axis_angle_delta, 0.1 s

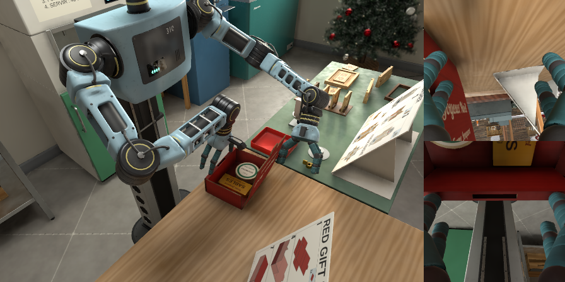R 294 1 906, -19 0 -98, 1 -100 0, 111, tips 18 -63 131, 19 64 131, -19 63 131, -19 -63 131. L 545 99 916, 10 -64 -76, 99 2 12, 98, tips 18 58 131, 19 -57 131, -19 -57 131, -19 57 131. Base. Camera 718 -563 1578, -47 60 -65, 82 57 -6

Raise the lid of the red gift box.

right position: 0.0 0.0 -0.4; rotation: -0.06 1.00 -0.03 0.5; gripper: 9.6; thumb: 0.1 0.4 0.1; index: 0.0 -0.8 0.2; middle: 0.0 0.0 0.0; ring: 0.0 0.0 0.0
left position: -3.7 -0.5 2.2; rotation: -0.11 0.98 -0.14 3.5; thumb: 0.0 0.0 0.0; index: 0.0 0.0 0.0; middle: 0.0 -0.1 0.0; ring: 0.0 0.0 0.0
base: 0.0 0.0 0.0
